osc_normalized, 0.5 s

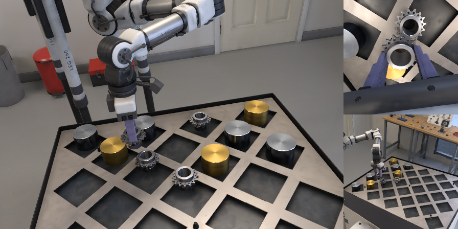R 654 -146 118, 11 -5 -99, 90 -42 12, 45. Base. Camera 1230 -342 676, -66 37 -65, 55 83 -8

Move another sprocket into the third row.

[-0.112, -0.507, 0.018, 0.000, 0.000, 0.000, 0.36, 0.000, 0.000, 0.000]
